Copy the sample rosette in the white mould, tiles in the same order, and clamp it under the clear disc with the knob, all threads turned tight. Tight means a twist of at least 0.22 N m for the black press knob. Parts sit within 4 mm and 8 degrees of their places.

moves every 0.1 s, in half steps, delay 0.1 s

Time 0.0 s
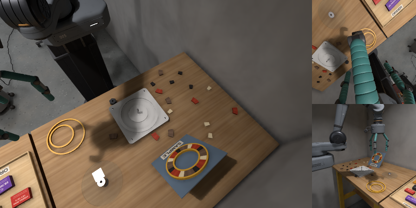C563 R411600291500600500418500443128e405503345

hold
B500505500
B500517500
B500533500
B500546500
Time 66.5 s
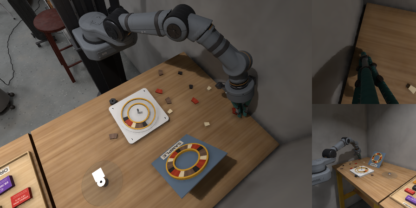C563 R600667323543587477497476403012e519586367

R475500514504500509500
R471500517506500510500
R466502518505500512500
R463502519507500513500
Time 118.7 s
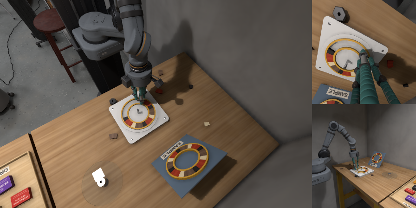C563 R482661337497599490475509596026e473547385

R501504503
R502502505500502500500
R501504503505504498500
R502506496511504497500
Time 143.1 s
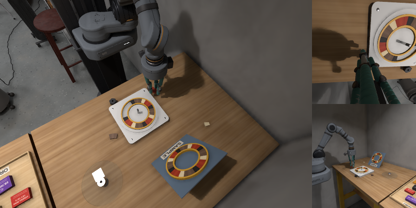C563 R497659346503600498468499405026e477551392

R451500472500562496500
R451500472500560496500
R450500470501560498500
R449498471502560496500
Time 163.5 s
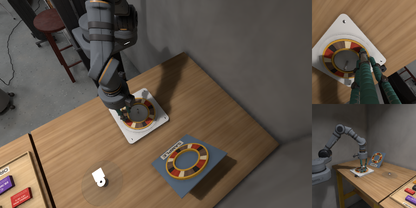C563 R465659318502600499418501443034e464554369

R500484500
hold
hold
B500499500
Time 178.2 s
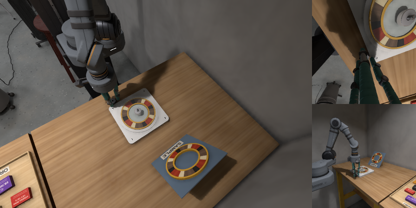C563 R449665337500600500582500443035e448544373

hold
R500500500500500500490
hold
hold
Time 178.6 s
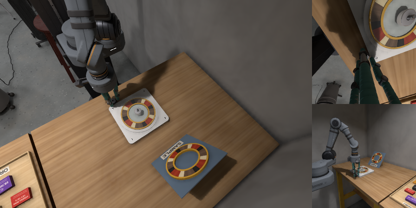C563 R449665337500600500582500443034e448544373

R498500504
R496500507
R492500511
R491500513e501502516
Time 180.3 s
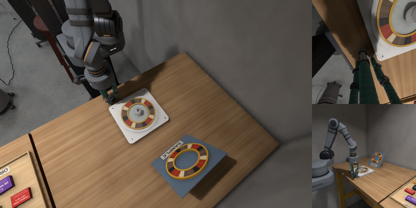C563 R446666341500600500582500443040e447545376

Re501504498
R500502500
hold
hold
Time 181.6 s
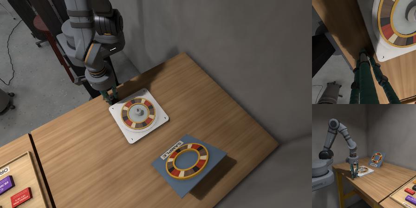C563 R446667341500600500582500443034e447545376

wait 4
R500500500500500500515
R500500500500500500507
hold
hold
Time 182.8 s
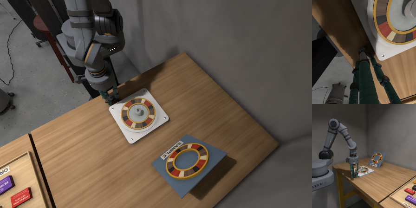C563 R446667341500600500569500427041e447545376

R500500500500558500500
R500500500500530500500
hold
hold
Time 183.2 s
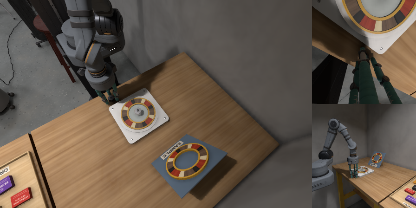C563 R446667341500600500540500409041e448546376

R500500500500498500482
hold
hold
hold
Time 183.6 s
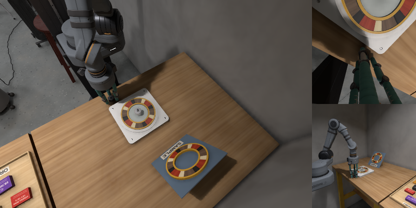C563 R446667341500600500541500409033e448546376

hold
hold
hold
R499500502500500500490
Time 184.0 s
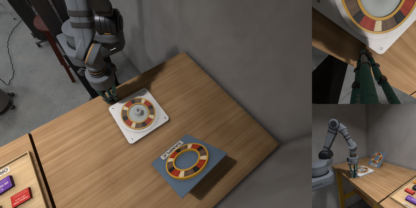C563 R446667341500600500541500409029e448546376

hold
R500500500
hold
hold
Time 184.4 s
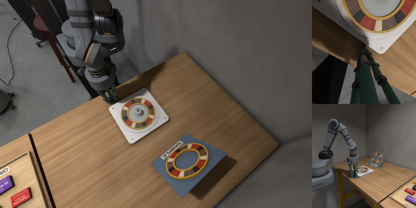C563 R446667341500600500541500409029e448546376

hold
hold
R500486500
R503468499500498500500
R511448492504484497500
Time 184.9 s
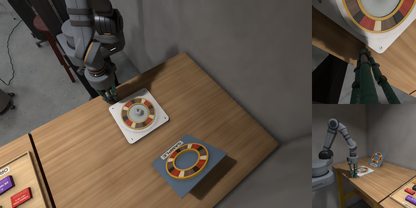C563 R446664341500600499542500409029e448544379

R523438485505466496500
R545440469505452494500
R567450458506444492500
R580470449506438489500
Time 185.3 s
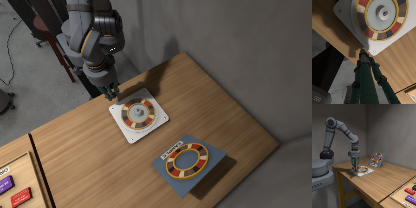C563 R455651335502600504569501427029e450543380

R587486446505438487500
R582494450505444487500
R572498456502452488500
R560500463499460488500
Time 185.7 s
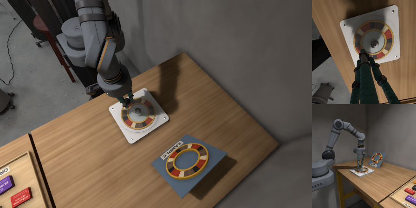C563 R473649325507599510593497462029e454547367

R544502471498468490500
R527506483499478493500e499502468
R514510491500488496500e491496473
R505508496
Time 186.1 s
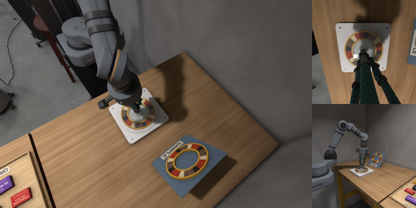C563 R479650320510599511598493479029e455548361

hold
hold
hold
R498502499
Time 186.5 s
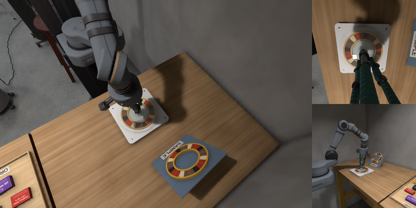C563 R480650321510599511597492479029e455548360

R498504499
R500508500
R500510500
R499508502
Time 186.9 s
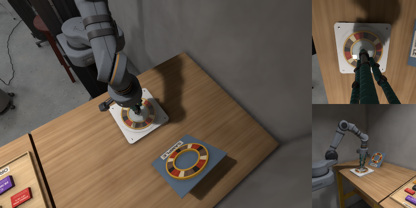C563 R479652320510599511597492479029e455548359

R502506505
R505502507499500502500
R506504505495500506500
R504508502487500511500
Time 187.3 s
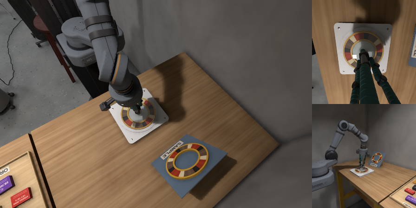C563 R480653321508599509598494479029e456548361

R501508503486500513500
R501508503487500511500
R502506501492500507500
hold
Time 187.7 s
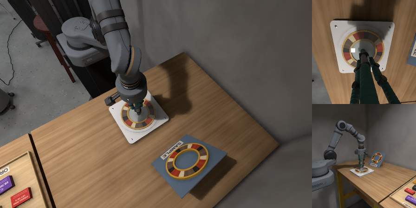C563 R480654321500600500598500479029e460548366

R500502500499500502500
hold
hold
R500502500500544500500
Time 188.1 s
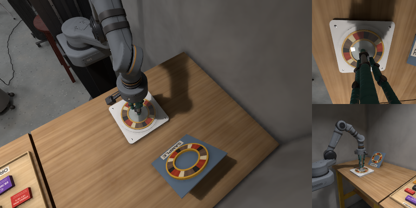C563 R480654321500600500598500479029e460548366

R500502500500590500500
R500502500499606502500
R500502500500606500500
R500502500500606500500
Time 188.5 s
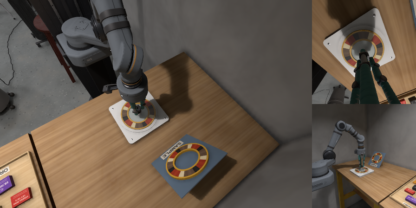C563 R480654321500600500559500419029e460548367

R500502500502606501500
R500502500500608500500
R500502500500606500500
R500502500500606500500
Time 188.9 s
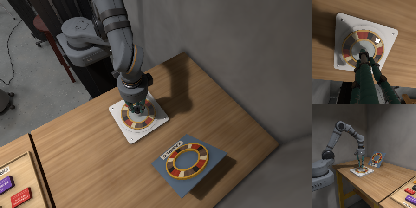C563 R480654321500600500482500402029e461549368

R500502500500606500500
R500502500501606498500e504512505
R500502500500606500500
R500502500500606500500
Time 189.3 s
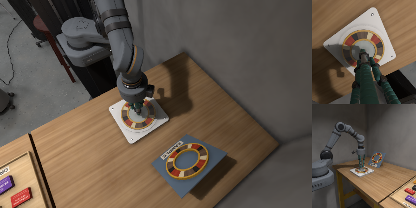C563 R480654321500600500417500445029e462551369

R500502500501606498500
R500502500500606500500
R500502500500608500500
R500502500500608500500
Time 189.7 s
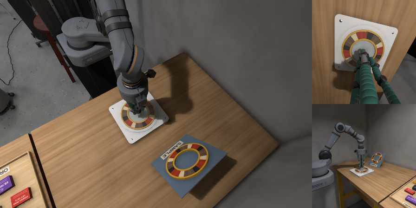C563 R480654321500600500403500522029e462552370

R500502500500606500500
R500502500498606499500
R500502500500608500500
R500502500500606500500
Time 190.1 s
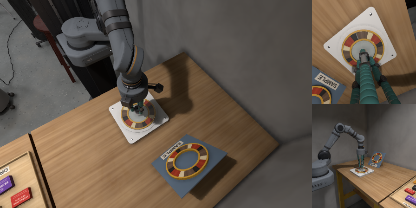C563 R480654321500600500450500586029e463553370

R500502500498604499500
R500502500500606500500e501510507
R500500500500608500500
R500500500498608499500
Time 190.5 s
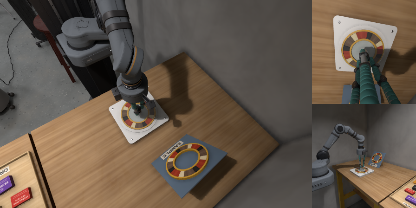C563 R480655321500600500527500596029e463554371

R500500500500606500500
R500500500500606500500
R500500500500600500515
R500500500500562500512
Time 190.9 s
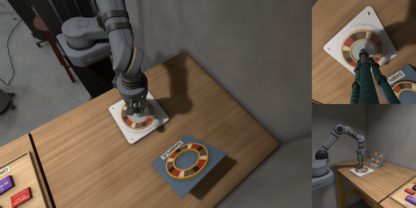C563 R480655321500600500587500549029e463555371

hold
hold
hold
hold
R500502500500456500500
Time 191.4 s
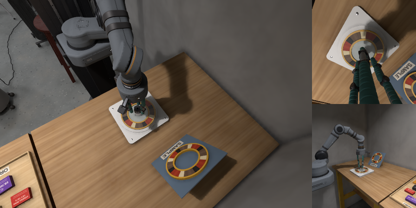C563 R480655321500600500591500541041e463555372

R500500500500410500500
R500500500500394500500
R501500498500394500500
R500500500500394500500e500500500
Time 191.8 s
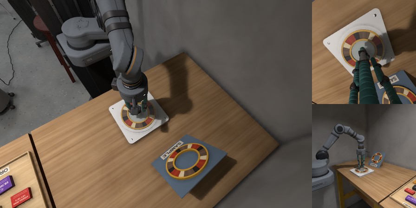C563 R480655321500600500549500587041e463554371

R500500500500394500500
R499500502500394500500
R500500500500394500500
R499500497500394500500
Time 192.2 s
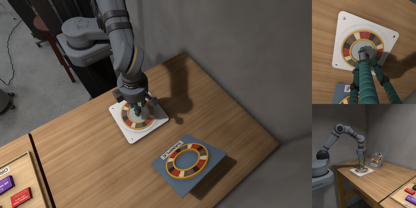C563 R480655322500600500471500596041e463553371

R498500499500392500500
R499500502500392500500
R502500501500394500500
R500500500500394500500
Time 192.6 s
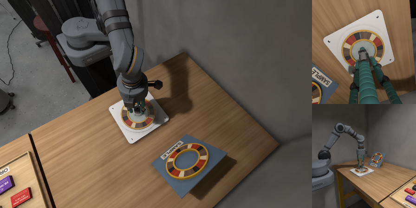C563 R480655321500600499410500544041e462552370

R500500500502394501500
R500500500502394501500e501502498
R500500500501394498500
R500500500501392498500
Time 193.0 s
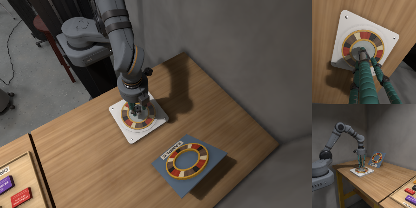C563 R480655321500600500406500465041e462551369

R499500497500392500500
R500500500500394500500
R501500503500394500500
R500500500500392500500
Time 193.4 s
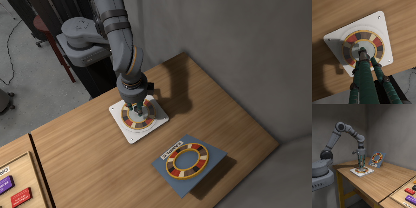C563 R480655322500600500461500408041e461550368

R498500499500394500500
R500502500502394501500
R502500501500394500500
R500500500500394500500
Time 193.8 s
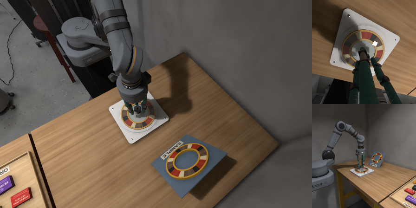C563 R480655322500600500541500409041e461548367

R498500499500402500481e498500499
R500502500500440500500
R502502501500478500500
hold
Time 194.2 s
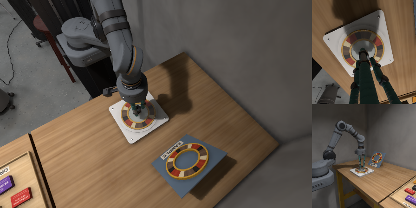C563 R480655322500600500584500445030e460548366

hold
R500500500500546500500
R500500500500592500500
R500500500500606500490
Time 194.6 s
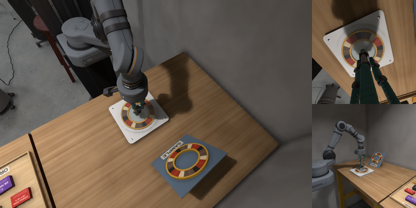C563 R480655322500600500569500427029e461549367

R500500500500606500500
R500500500500608500500
R500500500500608500500
R500500500500608500500
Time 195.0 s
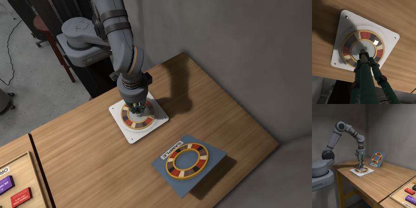C563 R480655321500600500494500400029e461550368

R500500500500608500500
R500500500500606500500
R500500500500608500500
R500500500500608500500
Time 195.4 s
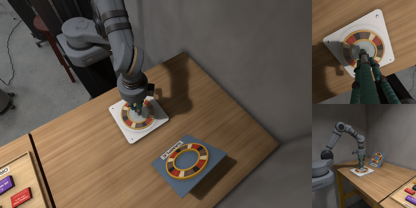C563 R480655321500600500423500436029e462551368

R500500500500608500500
R500500500500606500500e503510511
R500500500500606500500
R500500500500608500500
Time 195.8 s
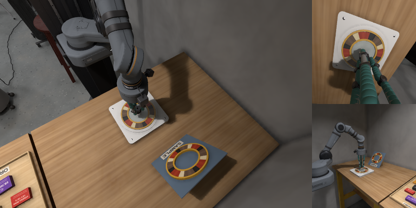C563 R480655321500600500401500512029e463553370

R500500500500606500500
R500500500500606500500
R500500500500608500500
R500498500500608500500
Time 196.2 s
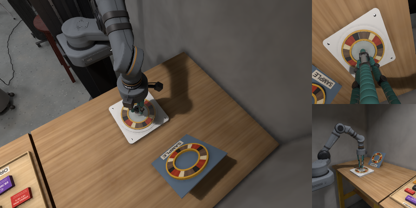C563 R480655321500600500440500580029e463553370

R500498500500608500500
R500498500500606500500
R500498500500608500500
R500498500500608500500
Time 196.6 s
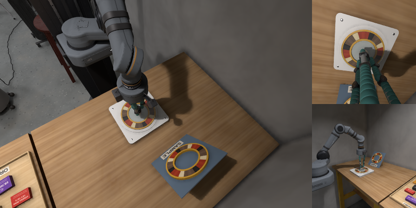C563 R480655321500600500518500598029e463554371

R500498500500608500500
R500498500500606500500
R500498500500600500514e500512509
R500498500500562500512
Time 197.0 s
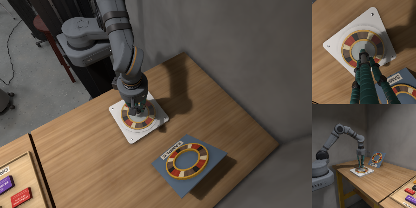C563 R480655321500600500583500555029e463556372

R500500500500522500500
hold
hold
hold
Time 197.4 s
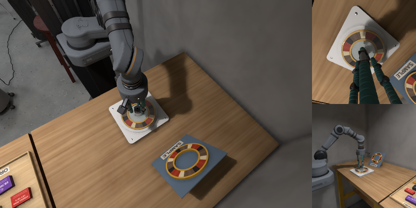C563 R480655321500600500592500538041e463556372

hold
R500500500500454500500
R500500500500410500500
R500500500500394500500
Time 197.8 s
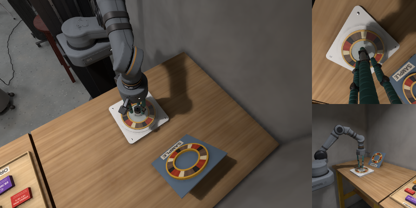C563 R480655321500600500580500559041e463556372

R499500502500394500500
R500500500500394500500
R500500500500394500500
R500500500500392500500
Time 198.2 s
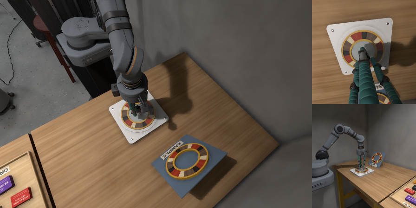C563 R480655321500600500513500599041e463554371

R500500500500392500500
R500500500500394500500
R500500500500394500500
R500500500500394500500
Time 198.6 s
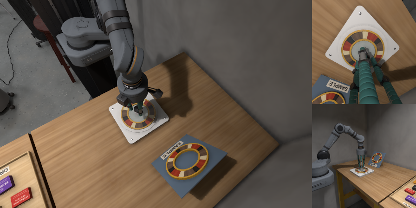C563 R480655321500600499437500577041e463552370

R500500500500394500500
R500500500502394501500
R500500500502392501500e500500496
R500500500501392498500
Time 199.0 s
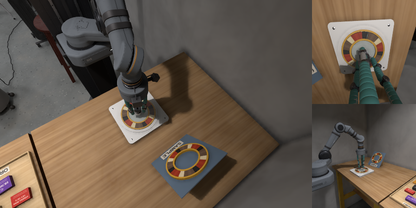C563 R480655321500600500400500507041e462551369

R500500500501394498500
R500500500500394500500
R500500500500394500500
R500500500500394500500
